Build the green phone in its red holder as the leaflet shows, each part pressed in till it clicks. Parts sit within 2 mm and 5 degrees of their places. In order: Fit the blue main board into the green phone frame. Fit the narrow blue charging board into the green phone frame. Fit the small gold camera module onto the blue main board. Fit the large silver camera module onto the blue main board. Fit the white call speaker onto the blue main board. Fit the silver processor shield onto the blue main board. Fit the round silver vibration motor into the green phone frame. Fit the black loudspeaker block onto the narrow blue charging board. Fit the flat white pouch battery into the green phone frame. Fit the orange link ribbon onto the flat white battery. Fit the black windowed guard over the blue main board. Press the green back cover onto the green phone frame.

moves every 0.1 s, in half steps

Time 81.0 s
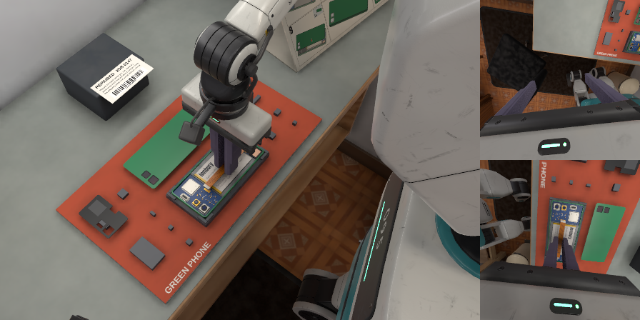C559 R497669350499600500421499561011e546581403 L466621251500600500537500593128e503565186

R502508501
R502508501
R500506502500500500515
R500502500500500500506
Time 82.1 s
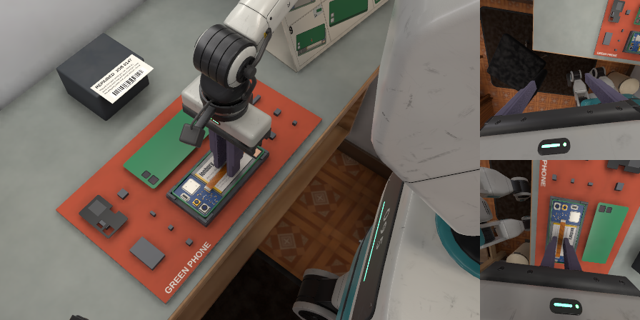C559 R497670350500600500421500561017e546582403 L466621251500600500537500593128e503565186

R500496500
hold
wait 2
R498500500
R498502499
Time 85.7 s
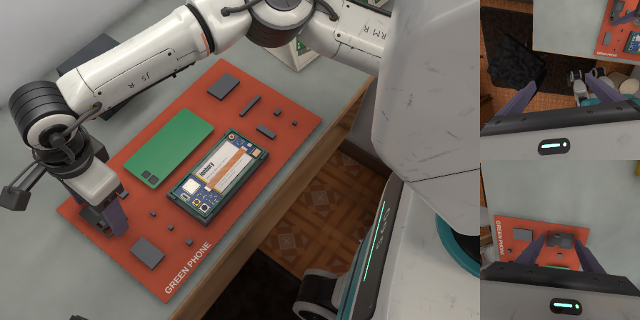C559 R447672328500600500421500561079e512595364 L466622251500600500537500593128e503565186

R500510500
R500504500
R500502500
R500500500500500500485
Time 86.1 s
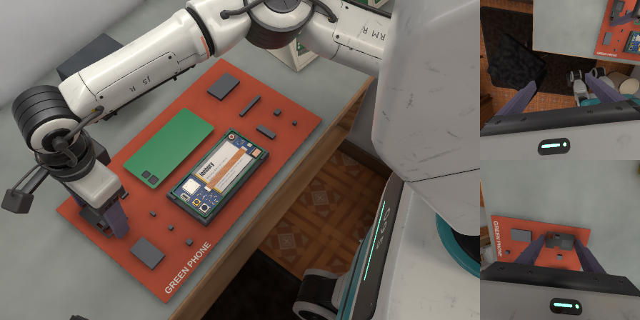C559 R447674328500600500421500561079e512596365 L466621251500600500537500593128e503565186

R500500500
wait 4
R500500500500500500492
hold
hold
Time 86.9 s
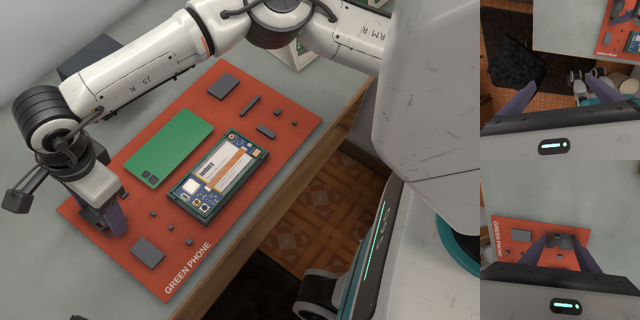C559 R447674328500600500421500561071e512596365 L466621251500600500537500593128e503565186

R500482500
R504464501
R520462505
R539472508
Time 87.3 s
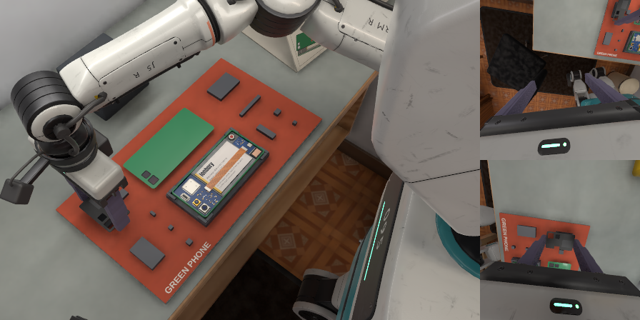C559 R450667329499600500421499561071e513593366 L466622251500600500537500593128e503565186

R562486515e531462550
R581500518501498498500
R590506520
R592508520
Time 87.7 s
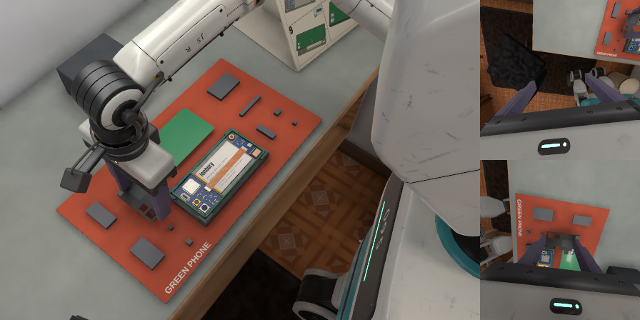C559 R467667333499600501421499561071e522585379 L466621251500600500537500593128e503565186

R590508520
R584508520
R564506515
R539504508
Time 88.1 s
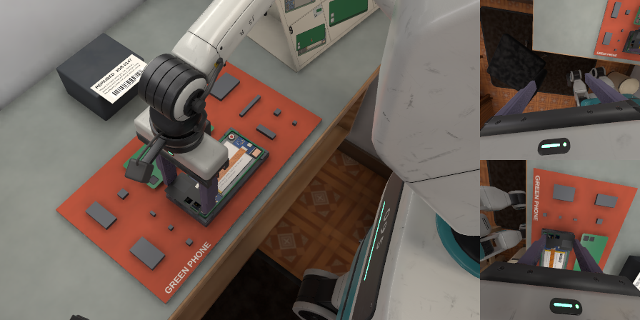C559 R482668336499600501421499561071e531582390 L466621251500600500537500593128e503565186

R522502505500500498500
R513502503
hold
hold
hold
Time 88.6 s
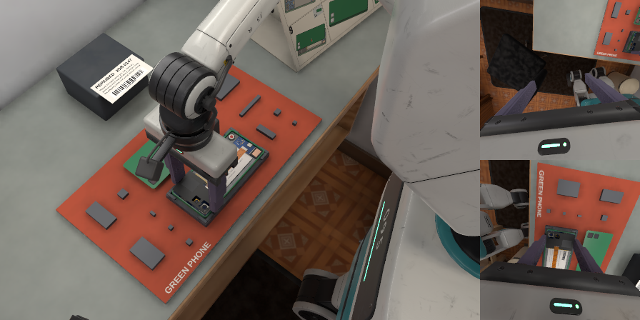C559 R485669337500600500421500561071e533581392 L466621251500600500537500593128e503565186

hold
hold
R500504500
R498508499
R498508499
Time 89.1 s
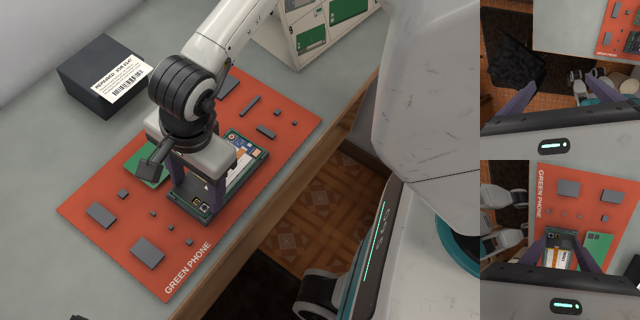C559 R485670337500600500421500561071e532582391 L466621251500600500537500593128e503565186

R500504498500502500514
R500502500498502500505
R500500500
hold
